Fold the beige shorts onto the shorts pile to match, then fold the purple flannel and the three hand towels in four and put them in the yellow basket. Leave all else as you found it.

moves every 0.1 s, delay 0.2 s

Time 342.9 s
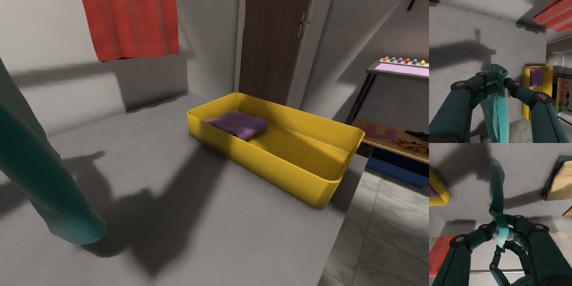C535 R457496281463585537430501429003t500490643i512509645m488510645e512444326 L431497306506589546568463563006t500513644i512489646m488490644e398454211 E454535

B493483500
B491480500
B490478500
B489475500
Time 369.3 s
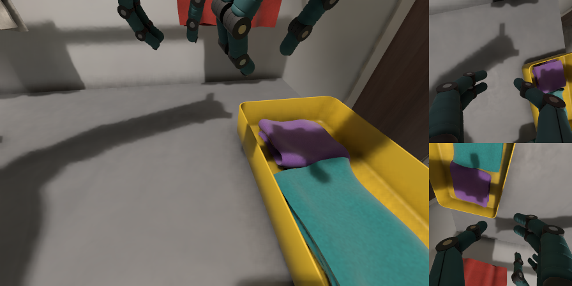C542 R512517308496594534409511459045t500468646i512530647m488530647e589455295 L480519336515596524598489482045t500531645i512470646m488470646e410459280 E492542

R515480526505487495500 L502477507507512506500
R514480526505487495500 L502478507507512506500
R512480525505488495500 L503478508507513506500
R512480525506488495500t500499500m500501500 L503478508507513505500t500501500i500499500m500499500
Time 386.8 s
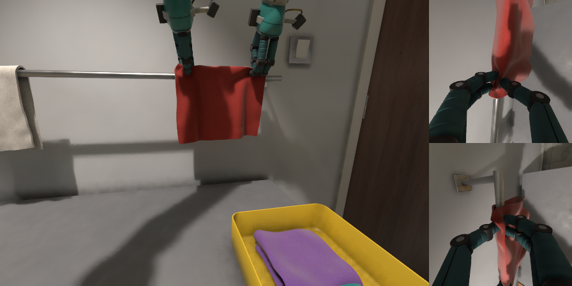C514 R525482384490583555514556418003t500492643i512512645m488512645e578452297 L480482375503582557518556419007t500508643i512488645m488480645e441450279 E490514

R500496497i500496499 Lt500495498i500506498
Rm500496499 Lt500494498i500507498m500503499
Rt500505498i500495499
Rm500496498 L500500500
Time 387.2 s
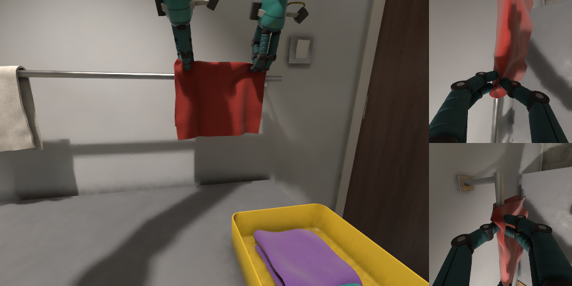C514 R525480383490583555514556418003t500492643i512512645m488511646e579450297 L480480374503582557518556419006t500508643i512489646m488481645e439449279 E490514

Ri500495499 Lm500503499
Li500508497
Rm500496499 Lt500494497
Ri500495498 L500500500
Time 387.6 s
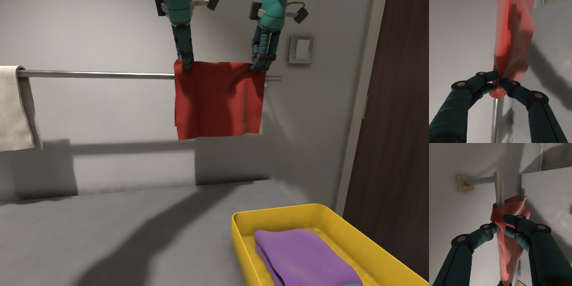C514 R525480383490583555514556418003t500492643i512512645m488511645e579450297 L480480374503582557518556419005t500507644i512488646m488481645e439449279 E490514

hold
hold
hold
hold
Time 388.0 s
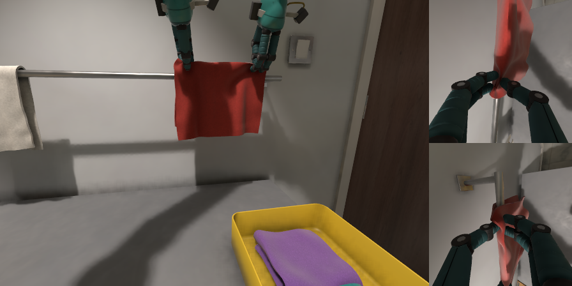C514 R525480383490583555514556418002t500492643i512512645m488511645e579450297 L480480374503582557518556419005t500507644i512489646m488481645e439449279 E490514

hold
hold
hold
hold
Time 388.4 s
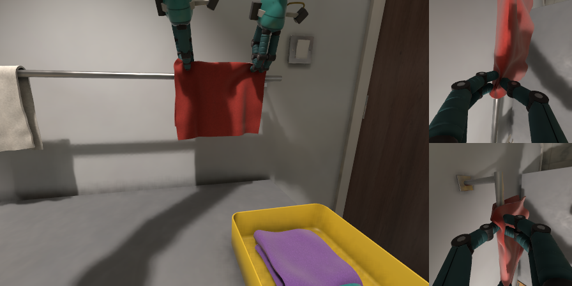C514 R525480383490583555514556418002t500492643i512512645m488511645e579450297 L480480374503582557518556419005t500507644i512489646m488481645e439448279 E490514

hold
hold
L500499499
R502496497t500509496i500492497m500493497 L500496497500499502500t500491496i500510496m500506499
R503492493501500500500 L500492495500499503500t500490496i500511496
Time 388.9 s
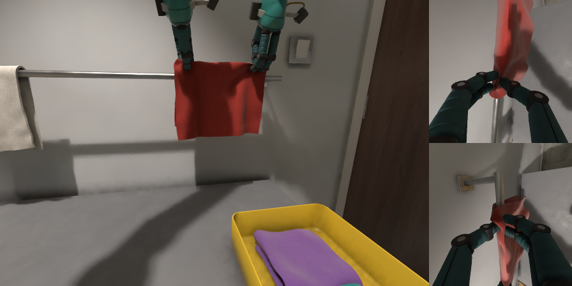C514 R525480383490583555514556418002t500492643i512512645m488511645e579450297 L480480374503582557518556419005t500507644i512489646m488481645e439448279 E490514

R504490489502500500500t500510496m500492497 L502489491501499505500
R504490484502500500500 L501489487502498506500t500489495m500506498
R504492478503500500500e520492490 L502492482502498505500i500512495
R504496474i500491497 L502496476502499503500
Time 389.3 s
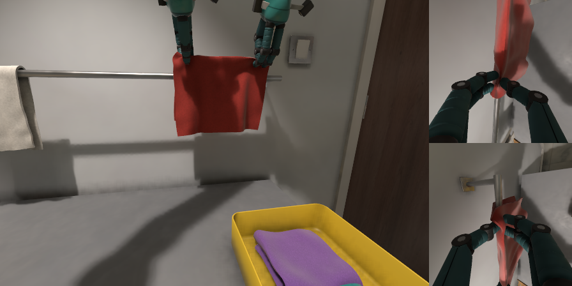C514 R527477379491582557514558419002t500492644i512511645m488511645e582449295 L480476371498581558516558420004t500507644i512489647m488483645e439446278 E490514

R504498472502500501500 L503498472502500501500m500506498
R503501472 L503500471
R502504473499500500500 L502504472
R502508474497500499500m500492497 L500508474498500499500
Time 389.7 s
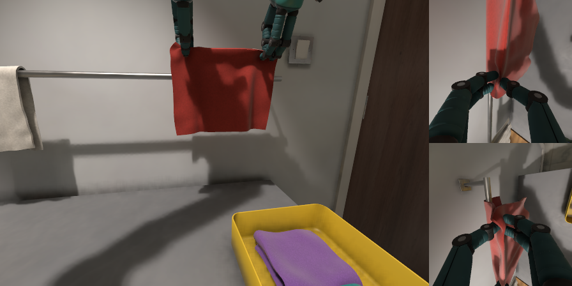C514 R528475369490580560514561422002t500492644i512511646m488511645e591447291 L481475362494579561515561422004t500507644i512488647m488483645e431442275 E490514

R500513475497500499500t500510495 L499514475496500499500
R498517476497500500500 L498518476496500499500
R497519478496500500500 L497519479496500500500
R496519480496500499500 L496519481496500500500
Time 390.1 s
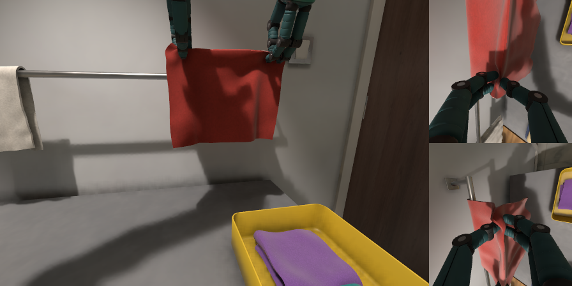C514 R528478358491581558514559420001t500492644i512511646m488510645e597447288 L482478350495581559515559421004t500507644i512488647m488483645e424440273 E490514

R493520483496500499500e499501501 L493520483496500499500
R490521485495500499500 L489521484495500499500
R486520485495500499500 L486521485495500499500
R484522486496500500500 L484521487496500499500
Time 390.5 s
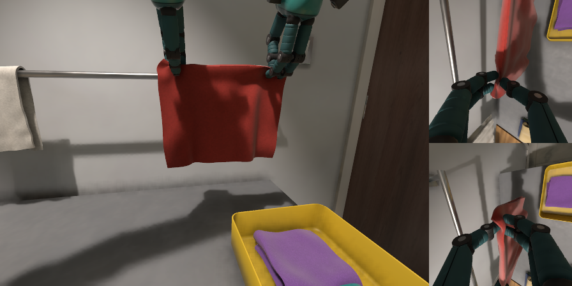C514 R526488348492584553514554417001t500493644i512511646m488511645e599449287 L479488340495584554516554417004t500507644i512489647m488483645e417443272 E490514

R482521489496500500500 L481521489496501500500
R481519492496500499500 L480519492496501500500
R479517495497500499500 L479517495496500499500
R478516498497500500500 L478516498
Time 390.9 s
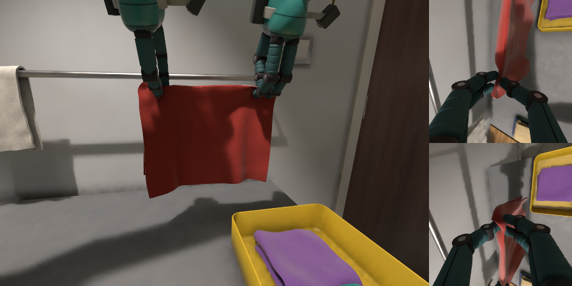C514 R519497342492587548514549414001t500493644i512511646m488511645e595451291 L473497335496587549516549414004t500507644i512489647m488483645e409447270 E490514

R477515499 L476515499498500500500
R475514500498500500500 L475514500497500500500
R474512501498500499500 L474513501
R474512502498500499500e474503508 L474513502498500500500
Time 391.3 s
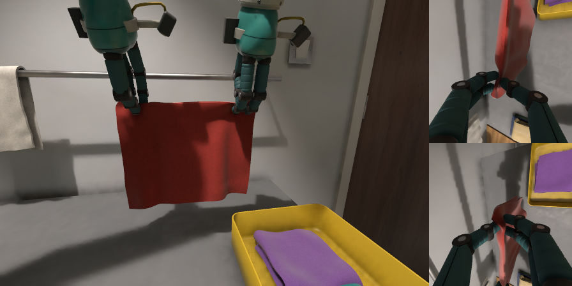C514 R508505341493589544515545412001t500493644i512511646m488511645e586454295 L461505333497589545516545412004t500507644i512489646m488483645e401451267 E490514

R474513502e476503507 L475513502
R475514502499499500500 L475513502498500499500
R476515503 L476515504
R478514506499500500500 L477514507
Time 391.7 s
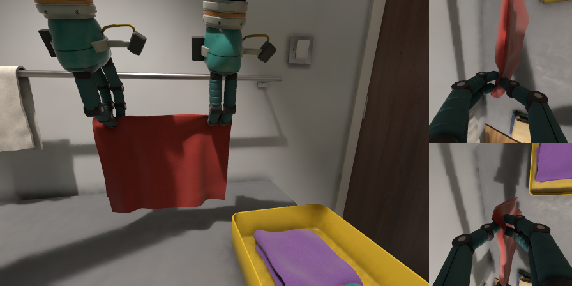C514 R497511342494591542515542411001t500493643i512512646m488511645e574456299 L450511334497590542516542411004t500507644i512489646m488483645e394454263 E490514

R481514507 L480514507499500500500
R483513507 L483512506
R487510506 L487509505
R492506504 L492506504
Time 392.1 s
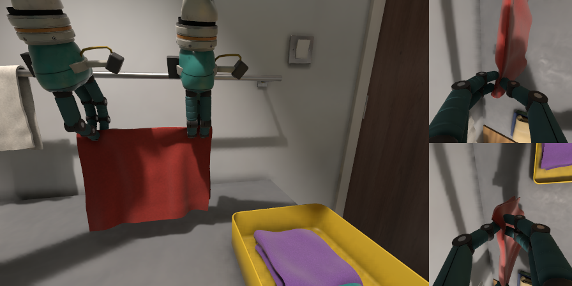C514 R487517344494591540516541410001t500493643i512512646m488511646e564460302 L441517336498591541516540410004t500507644i512489646m488483645e389458260 E490514

R496502502499500501500 L496503502
hold
R500500500500500500500
hold
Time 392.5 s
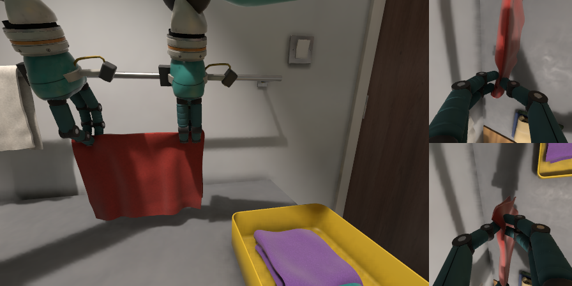C514 R484519346493592539515540410001t500493643i512512646m488511646e560462302 L437519338498591541516541410004t500507644i512489646m488483645e387460260 E490514

hold
hold
hold
hold
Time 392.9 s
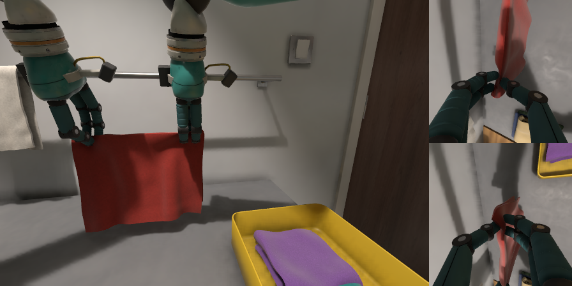C514 R484519346494592540515540410001t500493643i512512646m488511646e559462302 L437519338498591541516541410004t500507644i512489646m488483645e387460260 E490514

E507508
E525528
E546551
E555562
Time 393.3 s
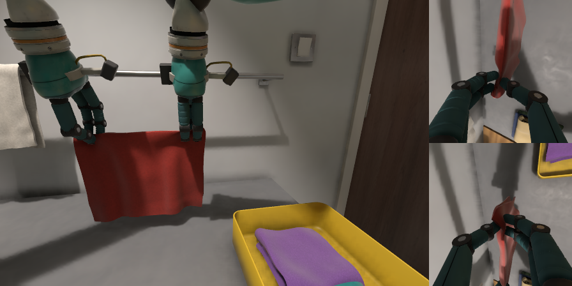C515 R485519346494592540515540410001t500493643i512512646m488511646e560462302 L438519338498591541516541410004t500507644i512489646m488483645e388459260 E490514

E545551
hold
hold
hold
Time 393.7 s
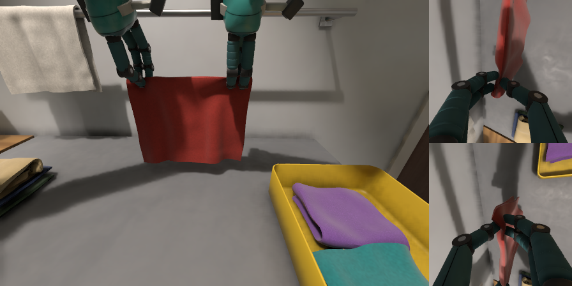C529 R510514346503592540495540409001t500493643i512512646m488511646e574457287 L463514348507591540496541409004t500507644i512489646m488483645e396455283 E503528

hold
hold
hold
hold
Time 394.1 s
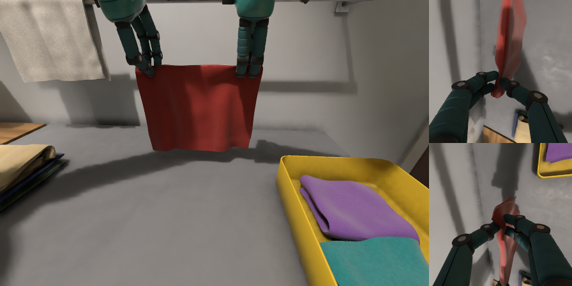C530 R512514346504592540493540409001t500493643i512512646m488511646e575457285 L465514349508591540494541409004t500507644i512489646m488483645e398454286 E504530

hold
hold
hold
hold
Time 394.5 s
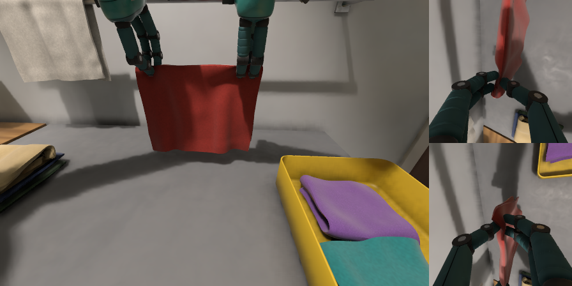C530 R512514346504592540493540409001t500493643i512512646m488511646e575457285 L465514349508591540494541409004t500507644i512489646m488483645e398454286 E504530

hold
hold
hold
hold
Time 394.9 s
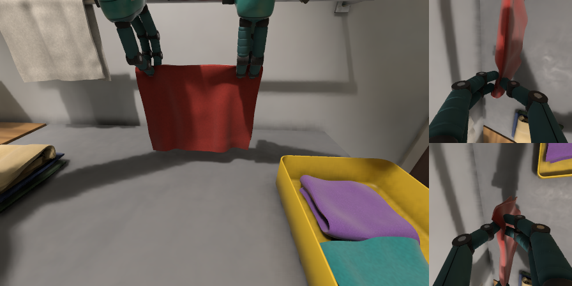C530 R512514346504592540493540409001t500493643i512512646m488511646e575457285 L465514349508591540494541409004t500507644i512489646m488483645e398454286 E504530

hold
hold
hold
hold
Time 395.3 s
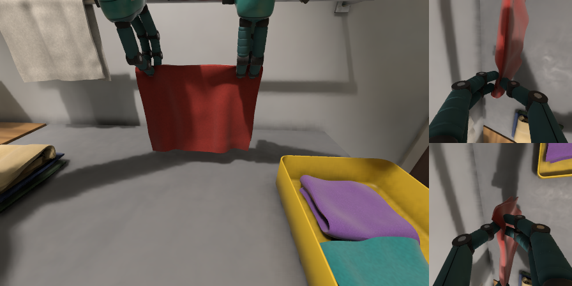C530 R512514346504592540493540409001t500493643i512512646m488511646e575457285 L465514349508591540494541409004t500507644i512489646m488483645e398454286 E504530

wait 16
R500504500 L500504500
R500508500501500500500 L500509500e501500501
R500513499 L500514500501500500500
R501515497502500500500 L500515498
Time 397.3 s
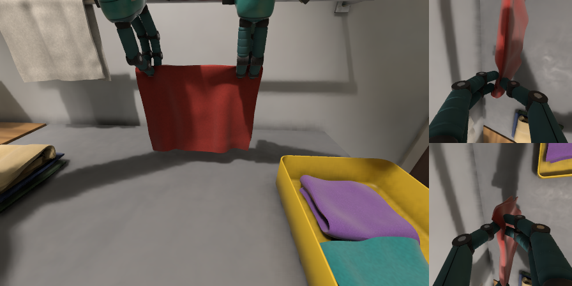C530 R512514346503592540493540409001t500493643i512512646m488511646e575457285 L465514349508591540494541409004t500507644i512489646m488483645e398455286 E504530

R500514493 L499515494502500500500
R500513489503500500500 L499513489503500500500
R499511483504500500500 L498511482503500500500
R499510478503500500500 L498509477503500499500
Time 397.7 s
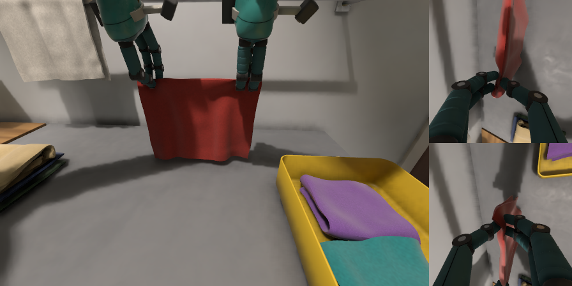C530 R512520344504591542493542410001t500493643i512512646m488511646e576460285 L465521348508590542494542410004t500507644i512489646m488483645e397456286 E504530

R499511477503500500500 L498510477503500499500
R499512479503500500500e504501498 L499512480503500500500
R499513481502500500500 L499514482503500500500
R499513482502500500500 L498514482502500500500
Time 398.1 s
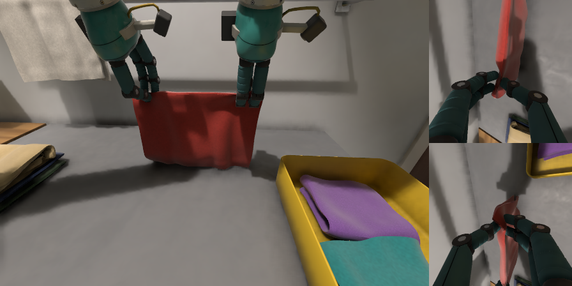C530 R512524337504588547493547412001t500493643i512512646m488511645e580462284 L465524341509588546494546412004t500507644i512489646m488483645e392458283 E504530

R498515482502500499500 L498515482502500500500
R498515482502500499500 L499515483502500500500
R499516483 L498515483502500500500
R499516484501500500500 L498516483
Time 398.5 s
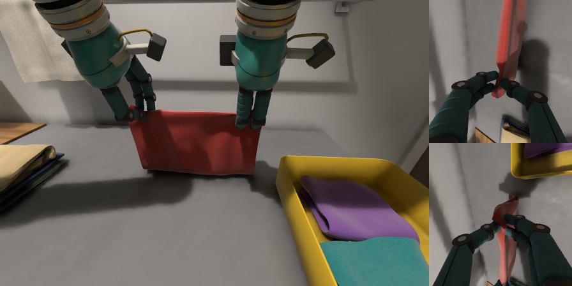C530 R511531327504586550493551414001t500493643i512511646m488511645e580464284 L464532331509586550494551414004t500507644i512489647m488483645e390461282 E504530

R499517484502500500500 L498517484501500500500
R499517484 L499517485501500500500
R499517485501500500500 L499517485501500500500
R499517485 L499517485501500500500
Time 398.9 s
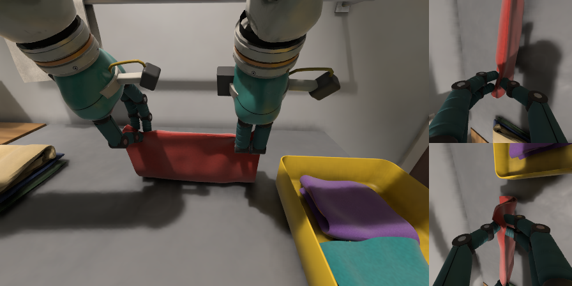C530 R510539320504585553493553415001t500493644i512511646m488511645e580469284 L463539324509585552495553415004t500507644i512489647m488483645e388466281 E504530

R499518485501500500500 L499518485501500500500
R500518485 L499517485
R500518486 L499517485
R499518486 L499518486
